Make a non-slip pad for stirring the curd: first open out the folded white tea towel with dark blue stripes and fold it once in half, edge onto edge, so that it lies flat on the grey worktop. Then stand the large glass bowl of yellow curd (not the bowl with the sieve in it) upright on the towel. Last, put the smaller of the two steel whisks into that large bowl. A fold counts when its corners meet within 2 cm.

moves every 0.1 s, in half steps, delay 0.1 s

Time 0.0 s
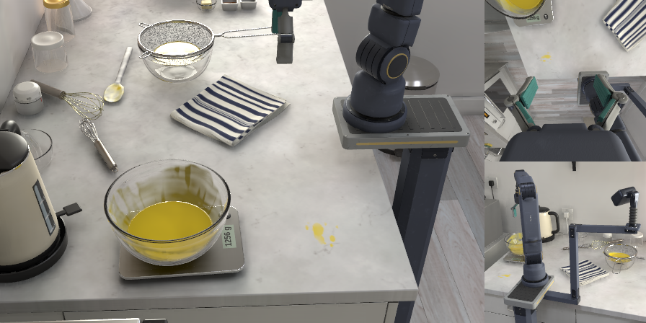C538 R519635505500600500496500600096e580581549

hold
R496508509500506500500
R489520525500514500496
R484532540500522500500
R481542554500528500494
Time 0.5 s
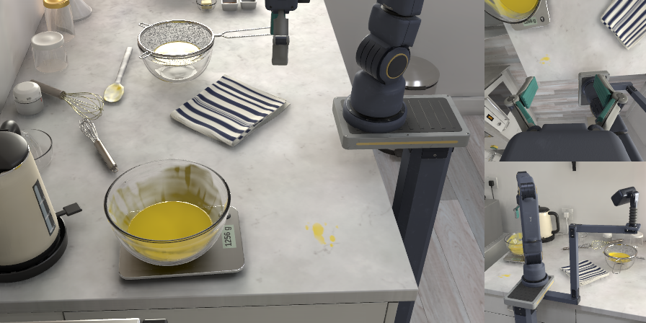C538 R517638509500600500503500600094e580581549

R481546561500532500500
R482546562500534500500
R481546561501534502500
R482548560501534502495
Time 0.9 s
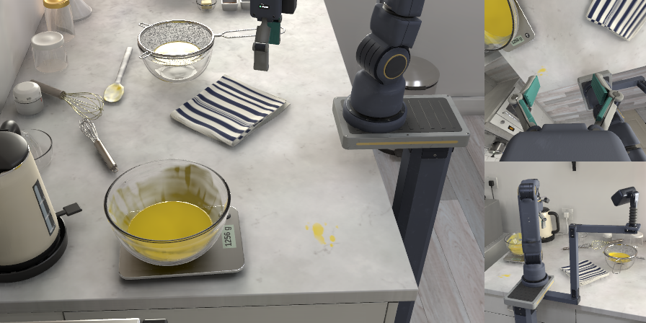C538 R513649522500600499528500596090e582581549

R482550560500534500500
R480550564500534500496
R480548564503534501500
R479546562503534501500
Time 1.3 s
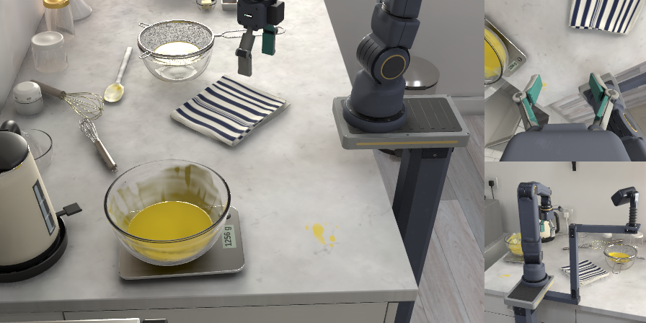C538 R508660536500600499552501586083e579581548

R479548562501534502500
R482552562501534502495
R482552562500532500500
R480550559500532500496
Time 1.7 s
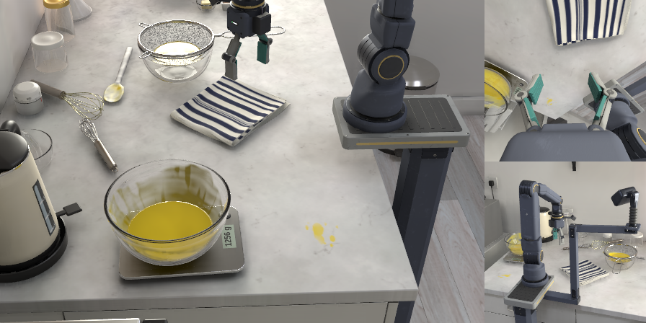C538 R504671550500600499572500569078e572580546

R478550560503534501500
R478550560503534501500
R481548561501534502500
R482548562501534502495
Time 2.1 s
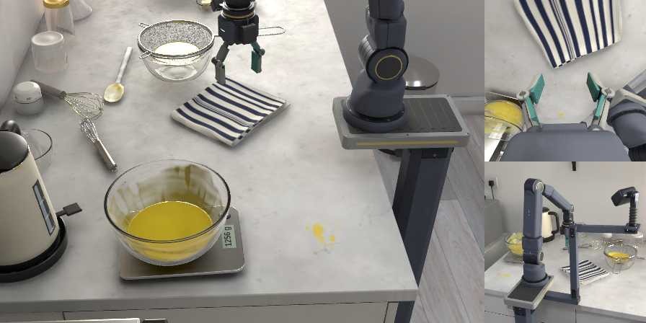C538 R500682563501600500587500549076e559581545

R482548562501534502500
R481550561500534500497
R482552551500528500500
R486552539501522502500
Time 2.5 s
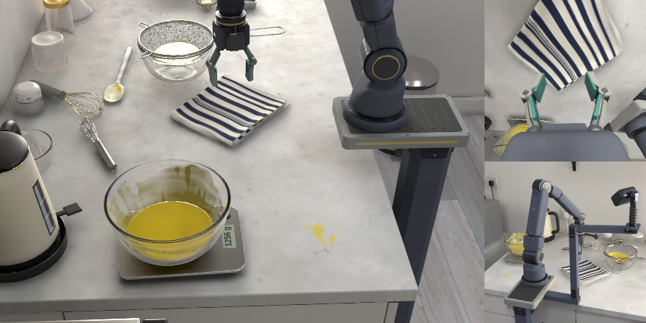C538 R496693577501600499597500524070e544585548

R491554524503514501500
R493558511
R495556503
R498550501
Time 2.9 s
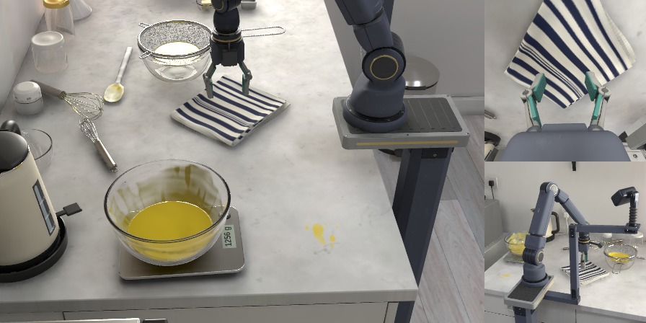C538 R494706582501600500599499516070e532591551

R500532500
R500512500
hold
R500500500
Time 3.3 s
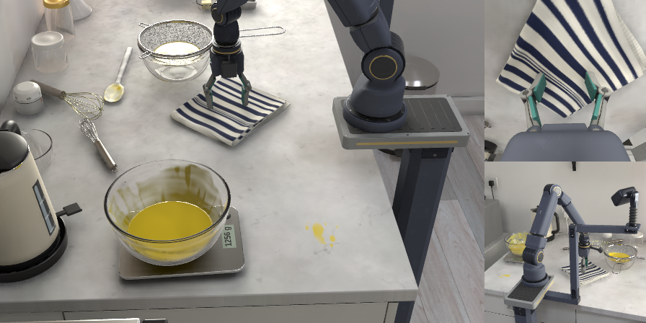C538 R494712582500600500599500516070e527594553

hold
R500504500
R500508500
R500510500
R502510499
R502510499
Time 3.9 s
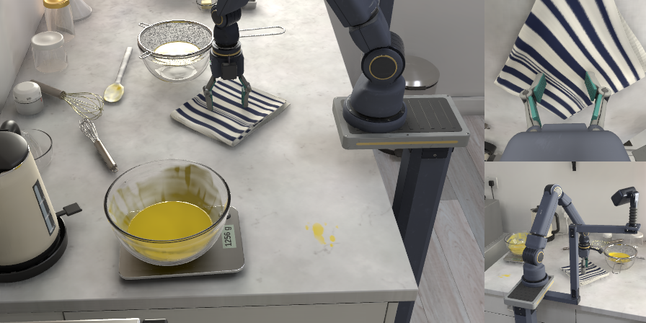C538 R494713582500600500599500516070e526595554

R500510500
R500512500
R500500500
hold
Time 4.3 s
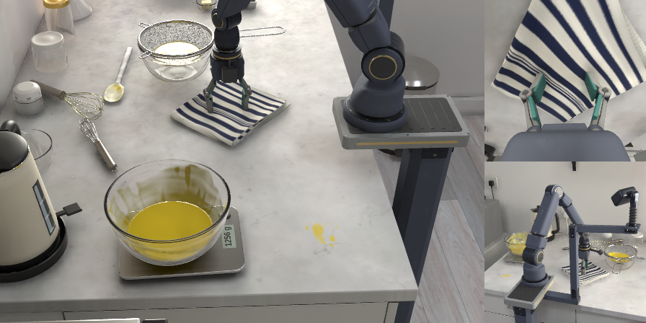C538 R494715582500600500599500516070e525596554

hold
hold
hold
hold
R510500497500488500500
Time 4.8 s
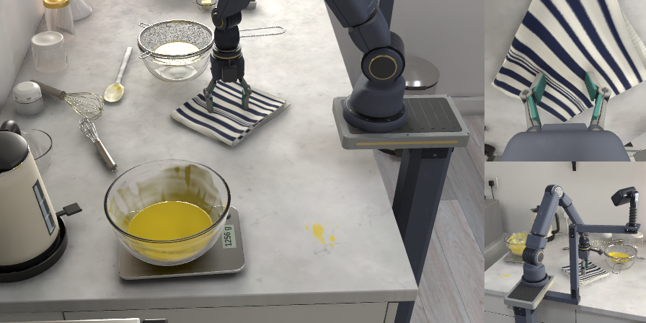C538 R494715582500600500599500516070e525596554

R522500494498474501500
R528502492498466501500
R529502494500464500500
R531502493500464500500
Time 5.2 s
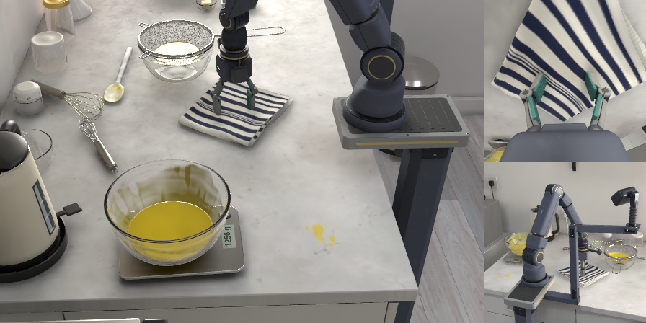C538 R498715580500600500593500536070e528594556

R531502493500464500500
R531502493500464500500
R531500493500462500500
R531500493499462498500
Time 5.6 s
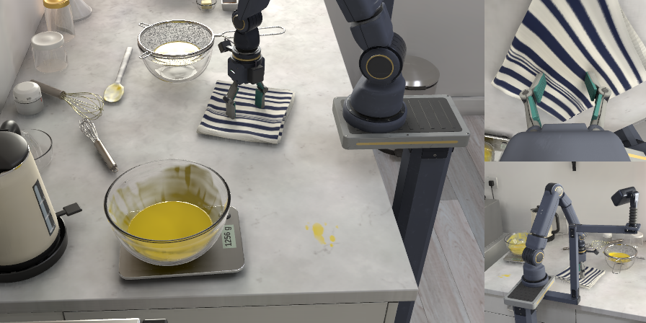C538 R505715579499600500580501560070e532592558

R529496494499466498497
R524468504500478500500
R522442517500490500490
R539452544500496500483
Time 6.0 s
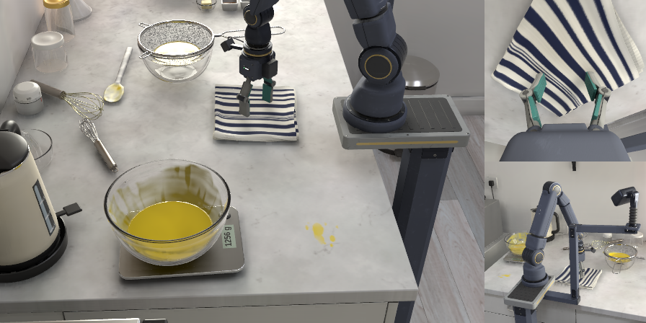C538 R511710579499600500565501576068e539588558

R558474573500500500472
R566486582
R562490579501502497481
R550494563
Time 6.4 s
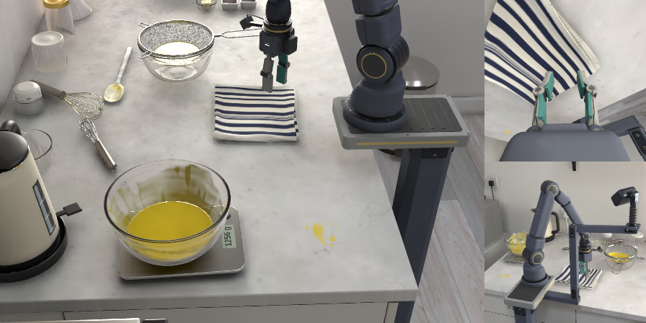C538 R523704594499600499565501576037e549585560

R535498547502500499500
R518500526
hold
hold
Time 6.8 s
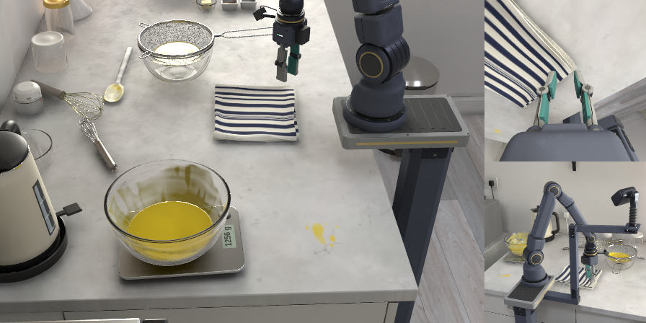C538 R529703602500600499565501576031e551586565

R500500500
R503502501
R508518502
R514536503
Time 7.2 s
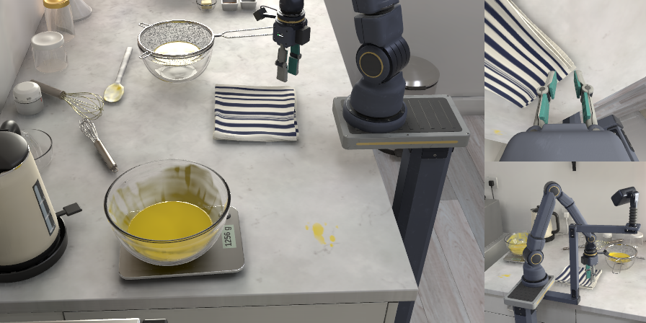C538 R530704602500600500565500576031e551586565

R511536503
R505524501
R503518501
R500516500
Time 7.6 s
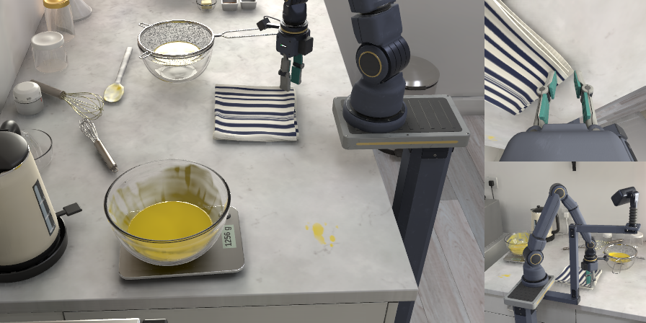C538 R532711603500600500565500576031e548588570

R500510500
hold
hold
R500500500502500499469
hold
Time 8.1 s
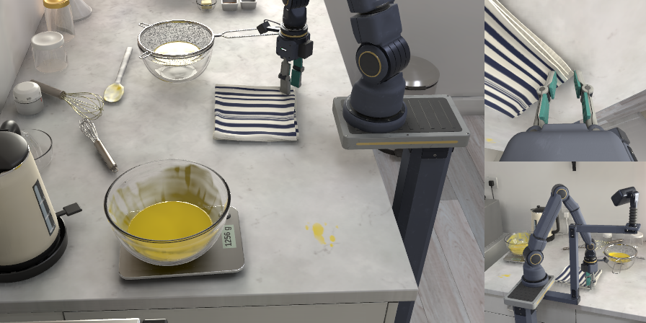C538 R532713603500600500565500576031e547589572

R500500500500500500500
hold
hold
hold
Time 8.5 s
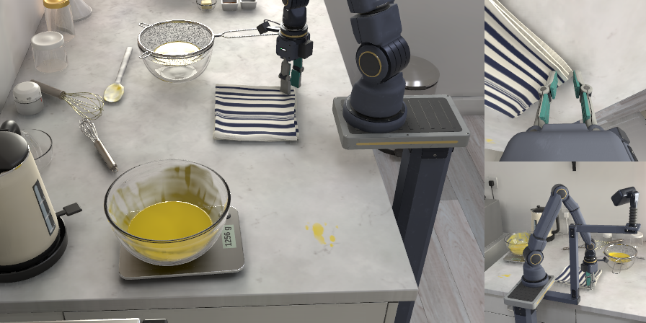C538 R532712602500600500565500576025e546589571

hold
hold
hold
hold
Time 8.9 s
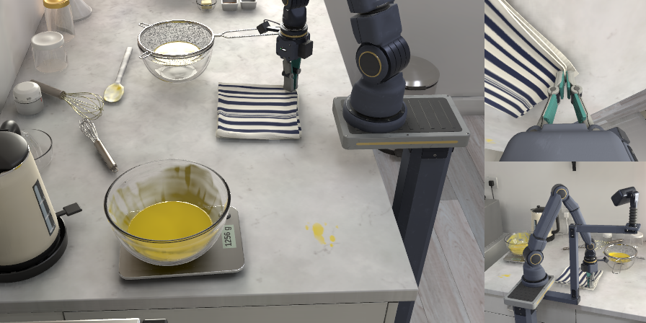C538 R532712603500600500565500576003e546589571

hold
hold
hold
hold
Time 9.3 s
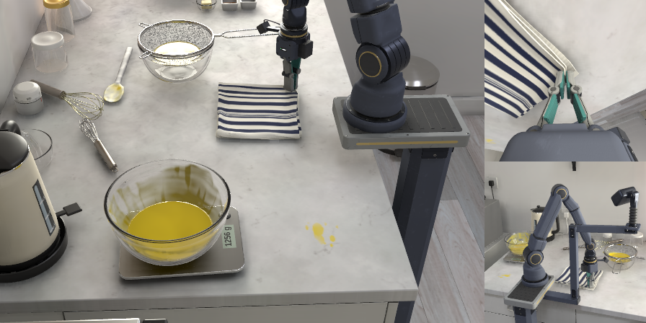C538 R532712603500600500565500576003e546589571

R499474491500492496500
R499446482498484489500
R496424470496478486500
R496414458497472483500
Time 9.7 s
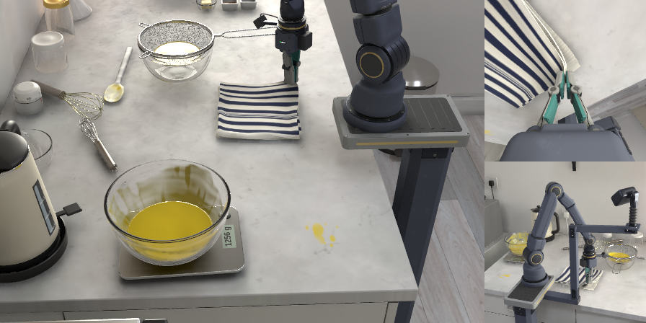C538 R532705600505600500559497581003e549587566

R499414444497470483500
R501420432496470481500
R502426419496470481500
R503432412496470481500
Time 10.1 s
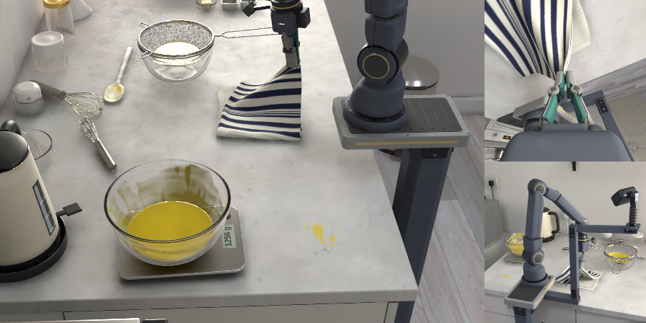C538 R531686587517598501538493592003e562581551

R505442408496470481500
R505450404496472481500
R504462399496472481500
R502474396494472483500
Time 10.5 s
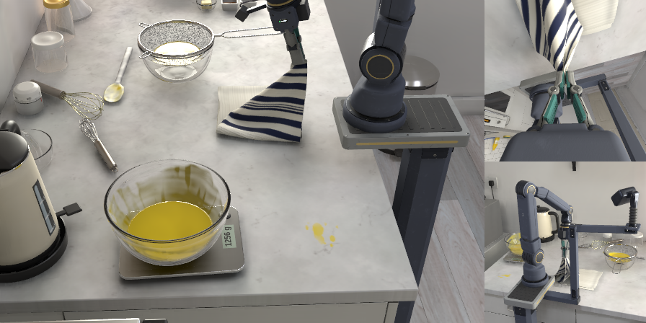C538 R532674566529595505516490598002e575580544

R501490394496470486500
R501502394501468490500
R504512395504468495500
R505522396505468497500
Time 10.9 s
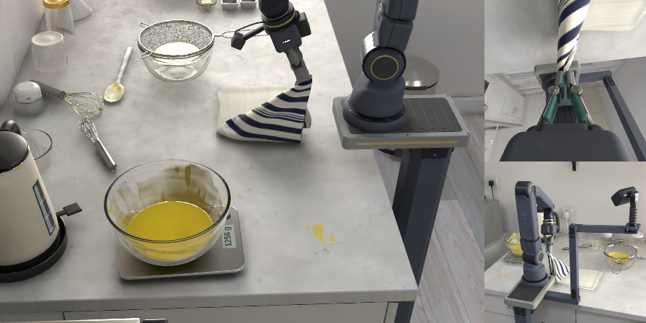C538 R532672543536592514492488599002e575580543

R503534397505468497500
R503544400504466500500
R504554406504466500500
R504564411504466500500
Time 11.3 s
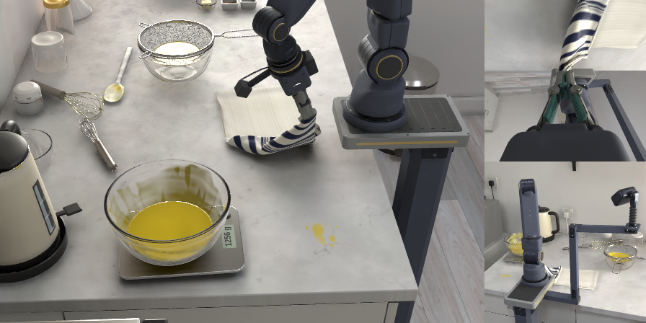C538 R533680522532591528467483593002e564581540

R506574421506466499500
R508576432504466500500
R506570448504472500500
R504560460502476499500
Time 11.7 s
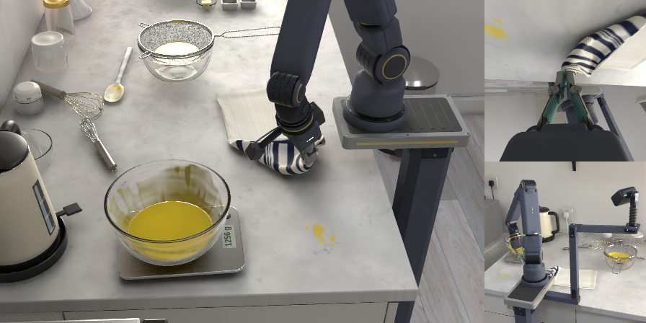C538 R534696506524588540445478581002e542587529

R504554472502478499500
R503550477503482501500
R502546480503484501500
R501538483503484501500e475532466
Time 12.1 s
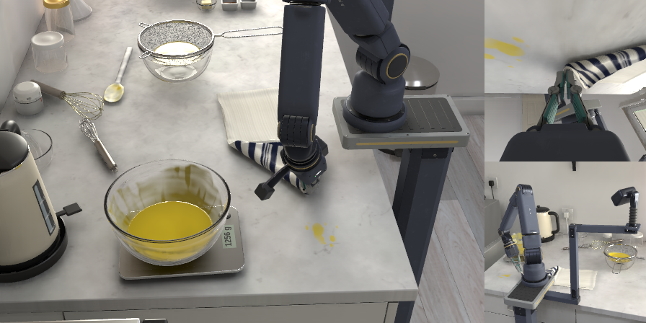C538 R535708500518587546434476571002e532596517

R501522490e484520482
R500508496
hold
hold
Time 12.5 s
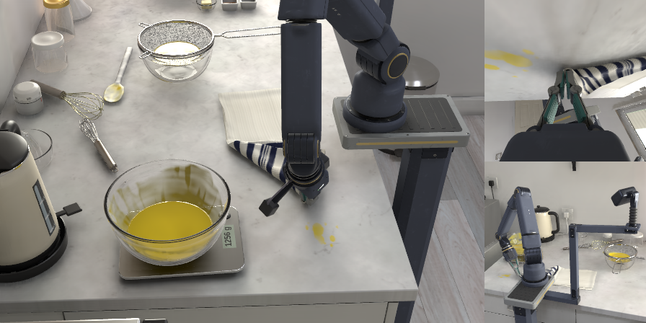C538 R535712498515587548430475567002e529600512

hold
R500500500500500500532
hold
R502498499
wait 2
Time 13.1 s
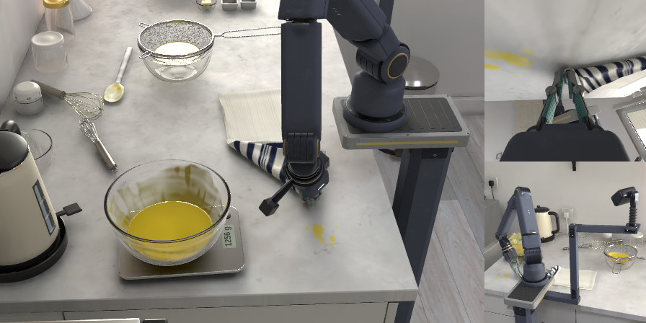C538 R535712498515587548430475567012e529600512

hold
hold
hold
hold
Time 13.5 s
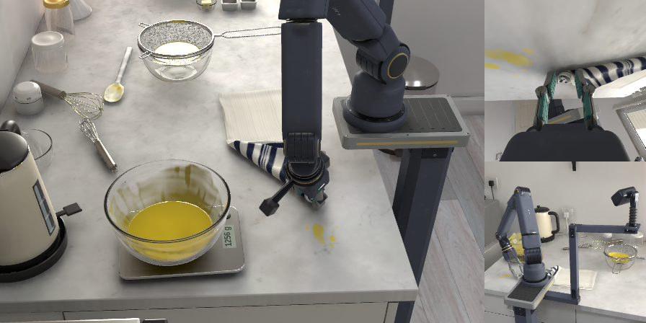C538 R535712498515587548430475567035e529600512

R499500498
hold
hold
R501498497
R504478491
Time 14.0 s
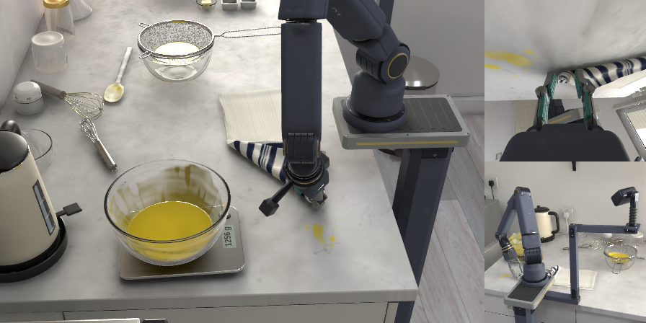C538 R535712498515587548430475567035e529600512

R504454488499500498500
R503450501500508496500
R499456517499520491500
R494468532500528488500
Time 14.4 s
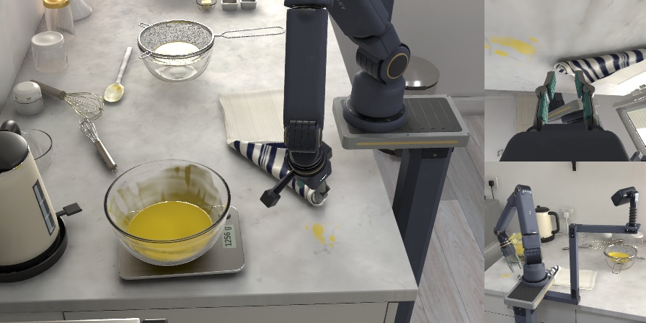C538 R535703497519587546432477570035e533595519

R490480541499530487500
R489486547499532487500
R490486548499532487500
R490488548499532487500
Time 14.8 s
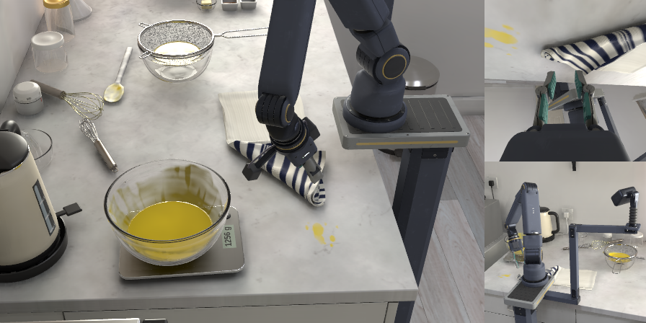C538 R534698505535585540446484583035e533593526

R492490549497532488503
R497496549495532489500
R501500548497532490496
R506502548496534493500
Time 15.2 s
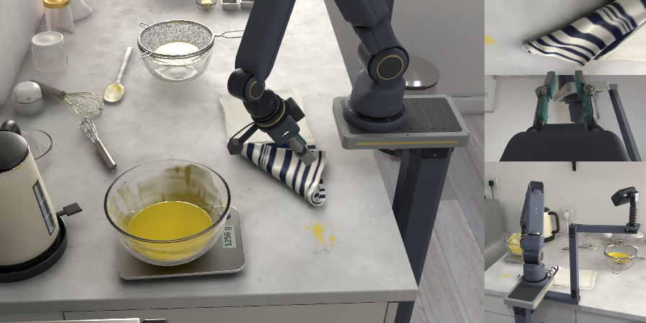C538 R532696516552582526467490594035e532591535

R506506545494534494491
R506510545494532494500
R509512546494532494491
R511512545495532496500
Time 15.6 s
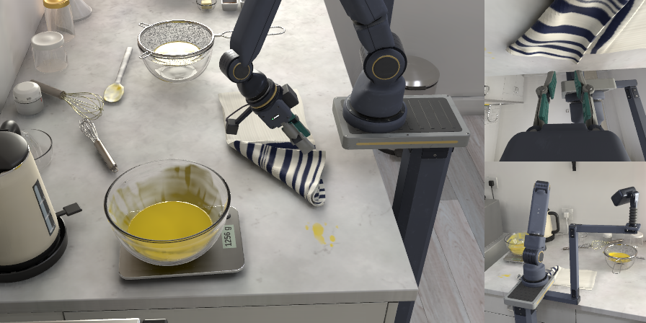C538 R533698526560579508492496600029e533590543

R510510543495530496500
R506508534497524495500
R505504523498516497500
R503502512499508498500
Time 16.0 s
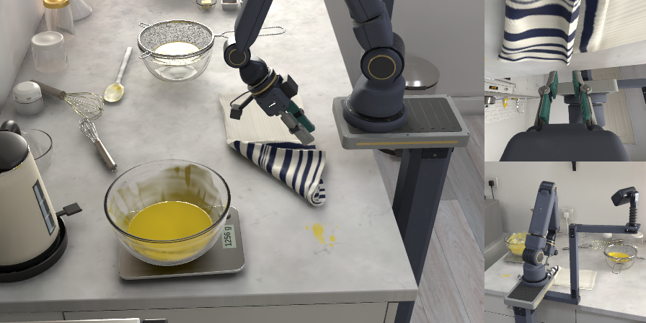C538 R535700535563577491515500599027e533590551

R500500504500502500503
R500500500500500500503
R500500500500500500503
R500500500500500500503
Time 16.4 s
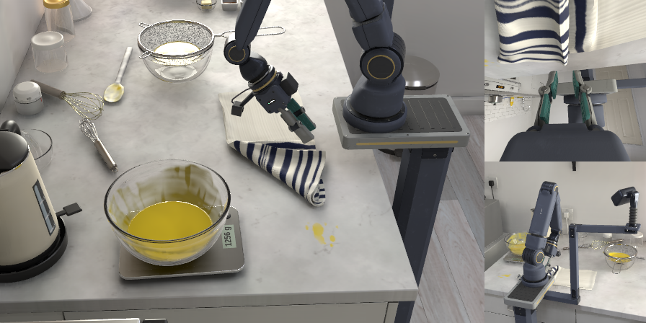C538 R536700537563576488519500598027e533590552

hold
R500500500500500500496
hold
hold
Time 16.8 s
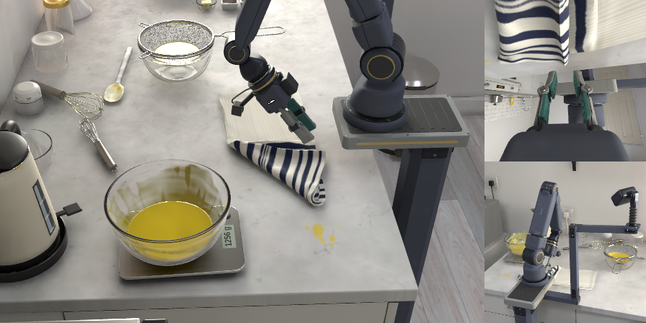C538 R536700537563576488519500598028e533590552

hold
R511514498
R521528496
R521530496
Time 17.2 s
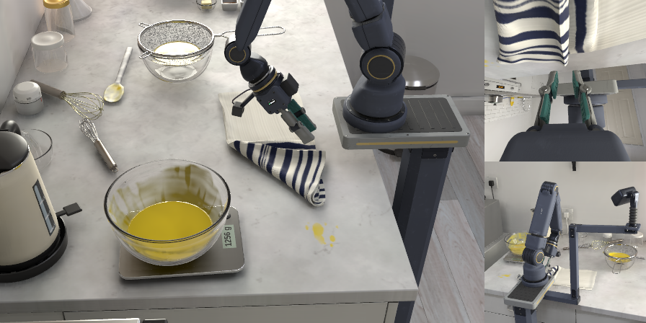C538 R537702537563576488519500598026e532591552

R515526498
R509520499
R504516500
R501516502
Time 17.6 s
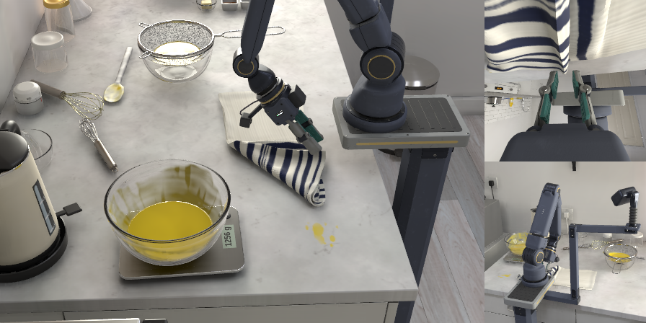C538 R540707536563576488519500598026e528594553

R501514502
R500508500
hold
hold
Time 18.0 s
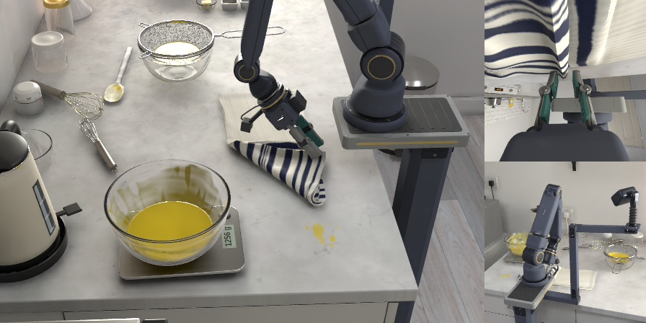C538 R540710536563576488519500598026e525596553

R500500500500500500474
hold
hold
hold
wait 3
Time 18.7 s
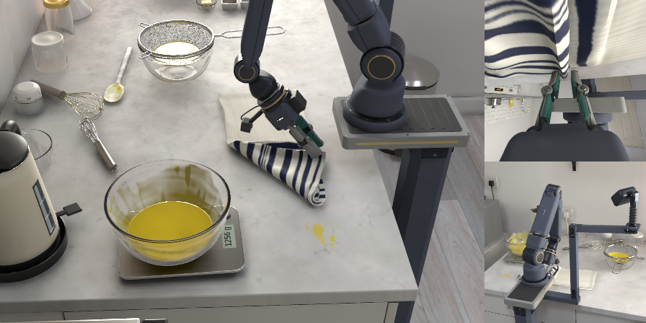C538 R540710536563576488519500598016e525596553

hold
hold
hold
hold
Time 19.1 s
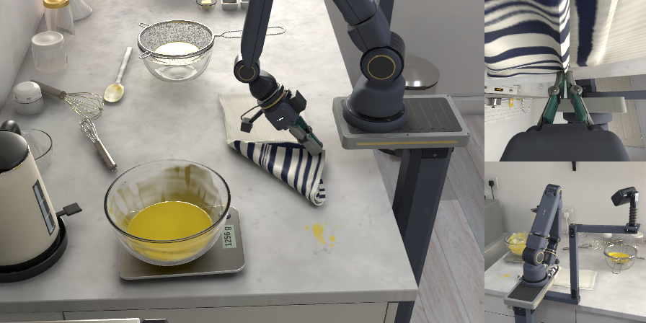C538 R540710536563576488519500598002e525596553

hold
hold
hold
R492478495502508499500
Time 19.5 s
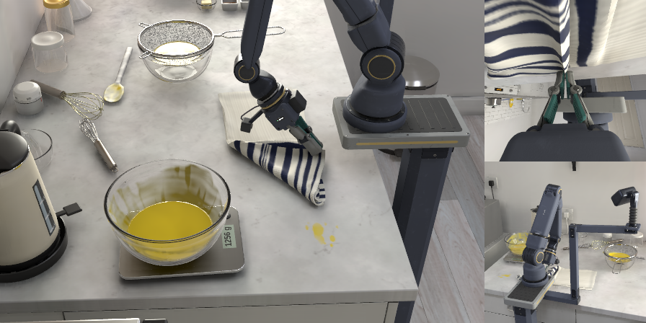C538 R540710536563576488519500598002e525596553

R484454489502518499500
R471440480500526500500
R460434473499530498500
R446436465499534498500
